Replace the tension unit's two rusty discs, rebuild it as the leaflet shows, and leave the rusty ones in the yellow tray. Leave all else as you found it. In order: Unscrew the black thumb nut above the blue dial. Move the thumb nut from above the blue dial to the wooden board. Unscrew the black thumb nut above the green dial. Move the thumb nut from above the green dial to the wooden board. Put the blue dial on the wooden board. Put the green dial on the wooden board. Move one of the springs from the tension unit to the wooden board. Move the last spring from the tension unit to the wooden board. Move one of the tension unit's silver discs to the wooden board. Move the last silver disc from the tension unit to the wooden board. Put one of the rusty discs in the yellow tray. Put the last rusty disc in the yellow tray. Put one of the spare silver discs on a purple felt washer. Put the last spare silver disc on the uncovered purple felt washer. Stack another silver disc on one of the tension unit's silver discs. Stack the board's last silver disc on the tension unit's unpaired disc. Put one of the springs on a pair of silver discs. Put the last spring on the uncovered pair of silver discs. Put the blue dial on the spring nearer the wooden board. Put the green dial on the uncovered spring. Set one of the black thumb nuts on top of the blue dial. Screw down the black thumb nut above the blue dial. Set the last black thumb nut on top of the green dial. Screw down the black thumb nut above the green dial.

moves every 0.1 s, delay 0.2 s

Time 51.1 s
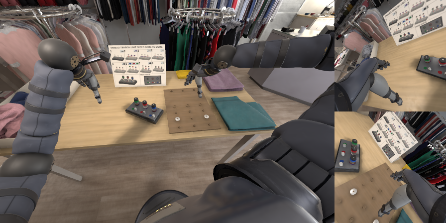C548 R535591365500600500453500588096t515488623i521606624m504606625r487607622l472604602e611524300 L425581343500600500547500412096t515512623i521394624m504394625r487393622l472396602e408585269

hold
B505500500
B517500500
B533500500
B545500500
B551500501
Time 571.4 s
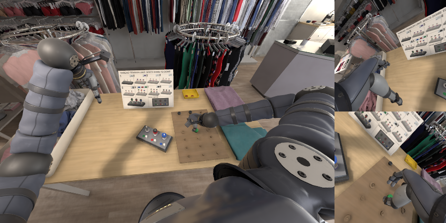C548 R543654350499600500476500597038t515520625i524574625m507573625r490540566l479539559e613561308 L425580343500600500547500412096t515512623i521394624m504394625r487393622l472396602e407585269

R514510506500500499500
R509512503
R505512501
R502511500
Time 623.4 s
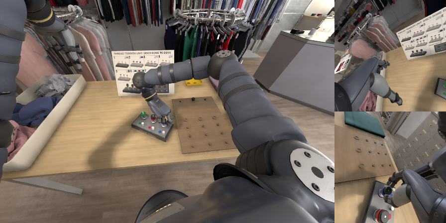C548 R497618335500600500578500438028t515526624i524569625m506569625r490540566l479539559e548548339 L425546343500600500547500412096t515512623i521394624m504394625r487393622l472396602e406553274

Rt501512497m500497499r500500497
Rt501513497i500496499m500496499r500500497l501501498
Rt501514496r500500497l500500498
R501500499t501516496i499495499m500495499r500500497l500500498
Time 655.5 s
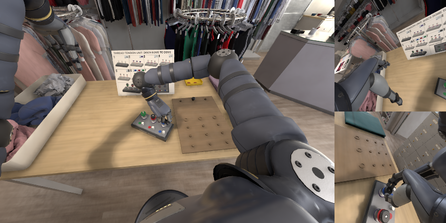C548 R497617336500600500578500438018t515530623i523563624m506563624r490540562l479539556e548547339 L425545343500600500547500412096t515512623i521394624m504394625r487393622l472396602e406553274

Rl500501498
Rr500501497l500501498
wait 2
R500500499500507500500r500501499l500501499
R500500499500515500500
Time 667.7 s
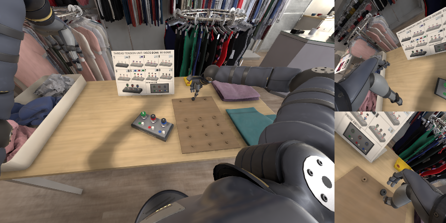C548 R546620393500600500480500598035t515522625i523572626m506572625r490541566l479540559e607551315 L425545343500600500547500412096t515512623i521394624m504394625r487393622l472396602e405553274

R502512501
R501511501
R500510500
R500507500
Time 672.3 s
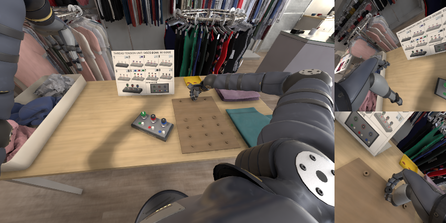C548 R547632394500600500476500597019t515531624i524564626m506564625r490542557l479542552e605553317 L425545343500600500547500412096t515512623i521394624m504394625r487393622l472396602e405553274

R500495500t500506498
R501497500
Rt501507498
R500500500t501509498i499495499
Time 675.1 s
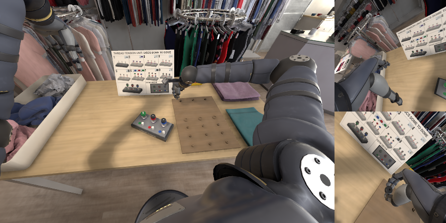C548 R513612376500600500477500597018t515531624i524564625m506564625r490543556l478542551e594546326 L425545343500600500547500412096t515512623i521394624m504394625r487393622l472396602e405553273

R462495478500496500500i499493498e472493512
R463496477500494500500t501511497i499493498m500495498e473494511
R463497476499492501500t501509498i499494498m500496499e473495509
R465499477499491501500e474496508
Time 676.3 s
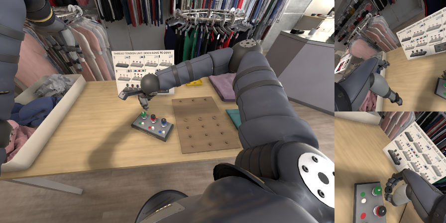C548 R471610351500600500454500589018t515531624i524564625m506564625r490543556l478542551e561540337 L425545343500600500547500412096t515512623i521394624m504394625r487393622l472396602e405553274

R497507498t501509498i499495499r499500500
R499506499m500496499l500500499
R500505500t500509498r500501499
hold
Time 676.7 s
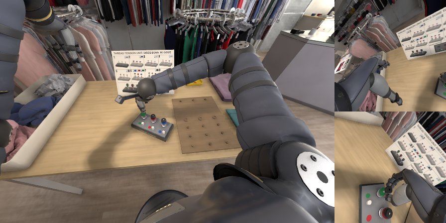C548 R468612349500600500453500588018t516531624i524565625m506564625r490543557l479542552e558542338 L425545343500600500547500412096t515512623i521394624m504394625r487393622l472396602e406553274

Rt500506498i499496499m500497499
Rt500505499m500498499r500499500l500500501
Rt500504499i500497499m500499499r500499502l500499502
hold
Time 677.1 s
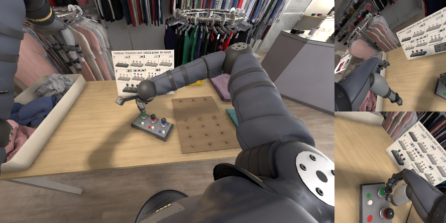C548 R468614349500600500453500588018t515531624i524564625m506564625r490543556l478542551e557542338 L425545343500600500547500412096t515512623i521394624m504394625r487393622l472396602e405553274

Rr500499502l501499502
Rt501507498m500497499
Rt501508498i499496499r500500499l501500500
Rt501508498i499495499m500496499l500501499
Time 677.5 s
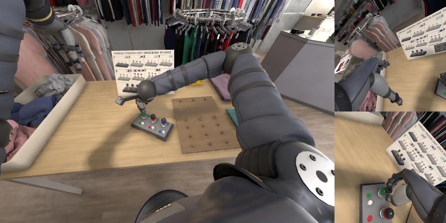C548 R468614349500600500453500588019t515530624i524564625m506564625r490542558l478541553e557542338 L425545343500600500547500412096t515512623i521394624m504394625r487393622l472396602e405553274

Rt501509498r500501498l500501498
R500501500
R500503500t501508498r500501498
R500504500t501507498i499496499m500497499
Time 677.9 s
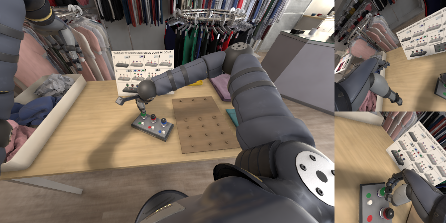C548 R468614349500600500453500588018t515531624i524564625m506564625r490542557l479541552e557542338 L425545343500600500547500412096t515512623i521394624m504394625r487393622l472396602e405553274

R500504500t501505499r499500500
R500505500i499497499m500498500r500499501l500500501
R500505499t501504499r500499502
R500504499l500499502
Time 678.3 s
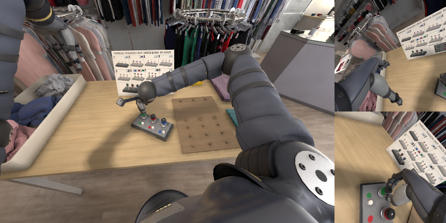C548 R468616349500600500453500588019t515531624i524564625m506564625r490543556l479541552e557543338 L425545343500600500547500412096t515512623i521394624m504394625r487393622l472396602e405553274

R500504500t500504499m500499499r500500502
hold
Rt500505499r500499502l501500501
Rt501508498i499496499m500497499r500500501
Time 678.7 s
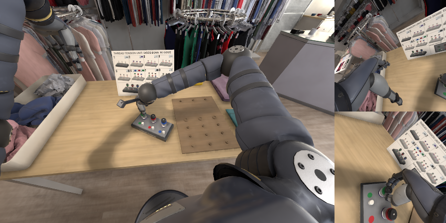C548 R468617349500600500453500588019t515530624i524564625m506564625r490542559l478540554e557545339 L425545343500600500547500412096t515512623i521394624m504394625r487393622l472396602e405553274

Rt501509498i499495499m500496499r500500498l500501499
Rt501510497l500501498
Rt501509498r500501497
Rt501508498m500497499l500500498
hold
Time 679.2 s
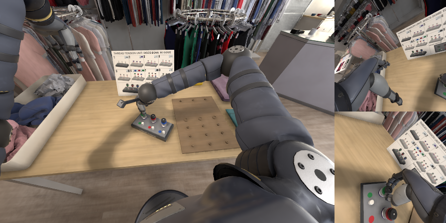C548 R468617349500600500453500588018t516531624i524564625m506564625r490542558l479541553e557545339 L425545343500600500547500412096t515512623i521394624m504394625r487393622l472396602e405553274

Rt500507498
Rt500506498i499496499m500498499
R500501500500502500500l500500501
R501501500500504500500
R501501499500508500500t501510497i499494498m500496499
R500501499500512499500t501513497i499493498m500495499
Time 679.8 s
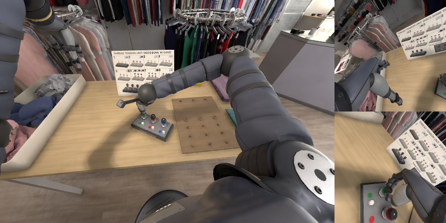C548 R468617349499600500455500589019t515531624i524564625m506564625r490543557l478541552e557545339 L425545343500600500547500412096t515512623i521394624m504394625r487393622l472396602e405553274

R500501500500514499500i499492498l500500499e485498501
R501501500500515500500t502513497m500494498e485497500
R500501499500516500500t502511497i499493498m499495498r500501499
R500501499500517500500t502509498i499494499m499496499
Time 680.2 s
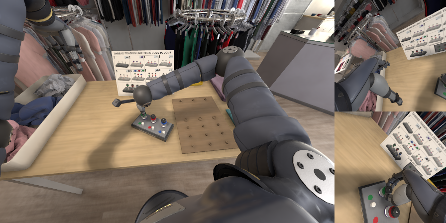C548 R468618349500600500472500596018t515531624i524564625m506564625r490543557l478541551e552545339 L425545343500600500547500412096t515512623i521394624m504394625r487393622l472396602e405553274

R500501500500516500500t501506498i499495499m500497499
R500501499500516499500t501505499i499496499m500498500
R500501499499516499500t501504499i499497499m500499500r500499501l501500501
R500501499499516500500t501503499r500499502l501500502
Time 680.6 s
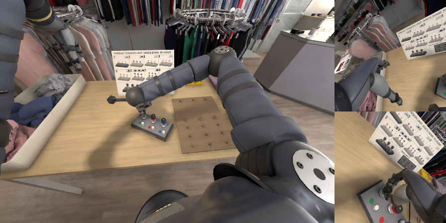C548 R468617349500600501496499600018t515531624i524564626m506564625r490544556l478541551e546545339 L425545343500600500547500412096t515512623i521394624m504394625r487393622l472396602e405553274

R500501500500516500500r500499503l501499503
R500501500500516500500r500499503e486501499
R500501500500516500500t501507499i499495499m500497499r500499501e485500498
R500500499500516500500t502509498i499494499m500496499r499500499l500501499
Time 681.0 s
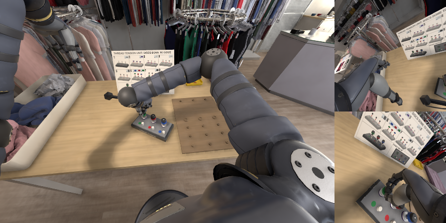C548 R468617349500600500521500598019t515530624i524565625m506564625r490542559l479541553e540547339 L425545343500600500547500412096t515512623i521394624m504394625r487393622l472396602e405553274

R499500499500516500500t502510498r499501498l500501498
R499501500500516500500t501507498r500501498
R499501500499516500500t501505499i499495499m500498499r500501498
R499501500499516500500t502503499i499496499m500499499r500500499
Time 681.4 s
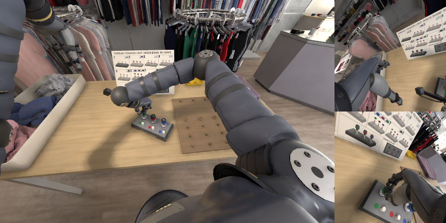C548 R468617349500600501544500590018t515531624i524565626m506564625r490542558l479541552e534547338 L425545343500600500547500412096t515512623i521394624m504394625r487393622l472396602e405553273

R500501500500515500500t502503499i499497499r500499501l500500501e487499497
R500501500500514500500t502502500r500499503l500499502e487492496
R499501500500512500500t501504499r500499503l500499503e488491496
R499500500500509500500t502509498i499495498m500497499r500500501l501500501e491494497
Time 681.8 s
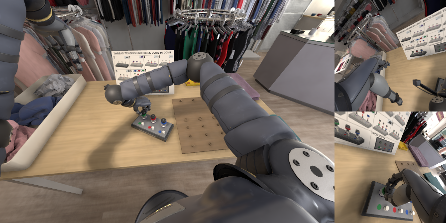C548 R468618349500600500564500577019t515530624i524565626m506564625r490542558l478541552e529549337 L425545343500600500547500412096t515512623i521394624m504394625r487393622l472396602e405553273

Rr500501498l500501499e495497498
Rt502509498i499494499m500496499l500501498
R500500500500500500500t502510497i499493498m500495498r500501497l500501498
Rt502511497
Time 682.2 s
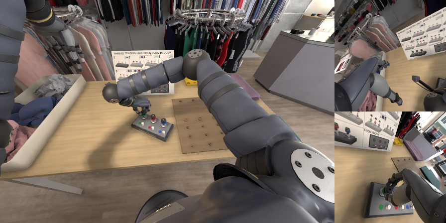C548 R467617349500600500572500569018t515531624i524565625m506564625r490542559l478541553e525546336 L425545343500600500547500412096t515512623i521394624m504394625r487393622l472396602e405553274

Rt502509497m500496498l500500499
Rt502509498i499494499m500497499l500500499
hold
Rt503511497i499493498m500496498
hold
Rt502508498i499494498m500497499
Rt501504499i499497500m500499500
Rt500499500i500500501m500500501
Rt500498500i500502500m500502500
Rt500497500i500503500m500503500
Rt500496500i500504500m500504500
Rt500494500i500505500m500505500r500499502l500499502
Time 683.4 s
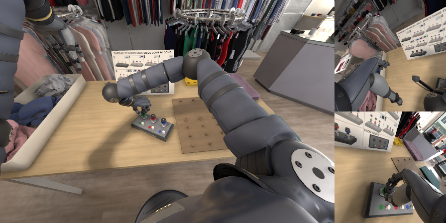C548 R467617349500600500572500569022t514529624i524566626m506565625r490543556l478542551e525546336 L425545343500600500547500412096t515512623i521394624m504394625r487393622l472396602e405553274

Rr500497504l501498503
Rr500498506l501498506
Rr500499504
Rt501499500
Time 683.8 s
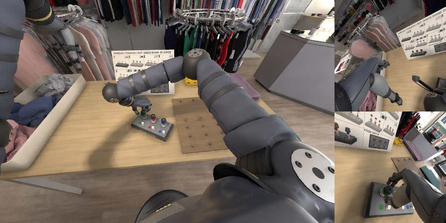C548 R467617349500600500572500569032t514523624i524571626m506571625r490541559l478540554e525546336 L425545343500600500547500412096t515512623i521394624m504394625r487393622l472396602e406553274

R501499500r500500502l500500502
R502498500r500500502
R502498500500495500500r500500502l500500502
R501499500500487500500r500500502
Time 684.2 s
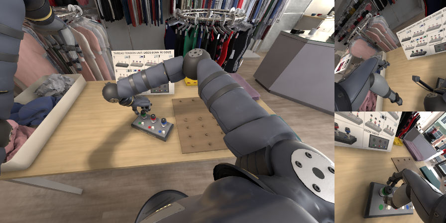C548 R468617349500600500572500569034t515523624i524572626m506571625r490540563l479539558e525546336 L425545343500600500547500412096t515512623i521394624m504394625r487393622l472396602e406553274

R501500501500475500500
R500500500500464500500e524489504
R500499500500457500500e531487504
R501499500500453500500e538490504
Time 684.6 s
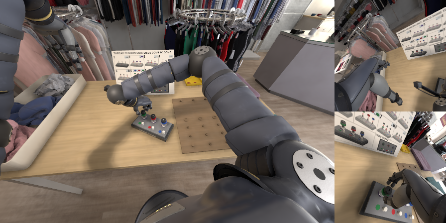C548 R468617349500600500550500587034t515523624i524572626m506571625r490540566l479539559e530544336 L425545343500600500547500412096t515512623i521394624m504394625r487393622l472396602e406553274

R501500500500450500500e544494503
R501500499500449500500e546497501
R501500499500450501500e545499498
R500500500499450501500e541499496
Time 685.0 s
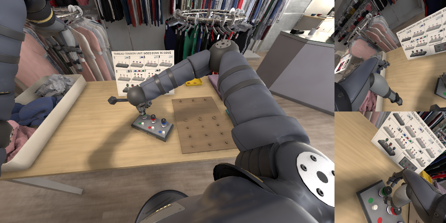C548 R468618349501600500479500598034t515523624i524572626m506571625r490540566l479539560e545540338 L425546343500600500547500412096t515512623i521394624m504394625r487393622l472396602e405553274

R500500500499455500500e530496496
R500499500500463501500e517490496
R500500500500468501500
R500500501499471500500
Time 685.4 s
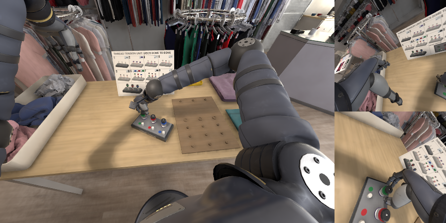C548 R468618349501600500420501560034t515523624i524572626m506571625r490540566l479539560e561539337 L425546343500600500547500412096t515512623i521394624m504394625r487393622l472396602e405553273

R500499502500473500500e506507500
R499499501500473501500e509521502
R500500500500474500500
R500500500500472500500
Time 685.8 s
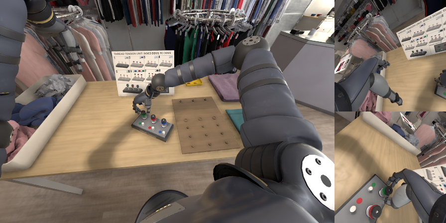C548 R468618349501600500402501520034t515523624i524572626m506571625r490540566l479539560e564537336 L425546343500600500547500412096t515512623i521394624m504394625r487393622l472396602e405553274

R500500500500467500500
R500501499500464501500
R499500499500460500500e479521505
R500500500500454500500e466515506
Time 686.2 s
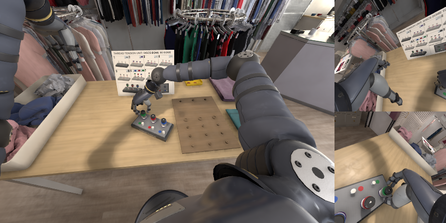C548 R468617349500600500403501474034t515523624i524572626m506571625r490540566l479539560e565549338 L425545343500600500547500412096t515512623i521394624m504394625r487393622l472396602e405553274

R499500500500450500500e456512504
R499501500500449500500e451509501
R500500501500449500500e448505498
R500500501501449499500e446501494
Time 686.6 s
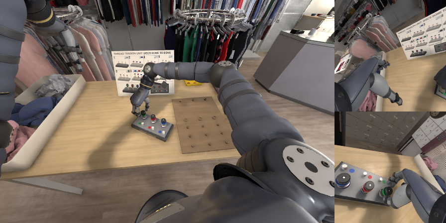C548 R468617349500600500443500418034t515522624i524572626m506571625r490540566l479539560e552557340 L425546343500600500547500412096t515512623i521394624m504394625r487393622l472396602e405553273

R500500501501449499500e447499491
R500500501501449499500e453497489 Le501501501
R500499501502451499500e462496488 Le501500501
R500499501502454499500e471494490
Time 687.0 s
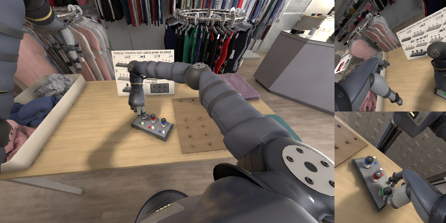C548 R468617349499600499517499401034t515522624i524572626m506571625r490540566l479539560e530557338 L425545343500600500547500412096t515512623i521394624m504394625r487393622l472396602e406552274

R501500501502462499500e480494493
R500500501501472499500e488494495
R500499501501484499500
R500500500501494499500
